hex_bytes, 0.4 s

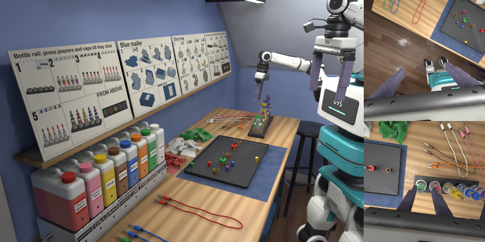R 452 441 1609, -7 100 5, 47 0 88, 46. L 456 210 855, 0 100 0, -12 0 99, 128. Base. Camera 1548, 0 34 94, 100 0 0

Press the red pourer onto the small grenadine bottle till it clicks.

87637597B8347EF50FA35800800800800800800000800800800
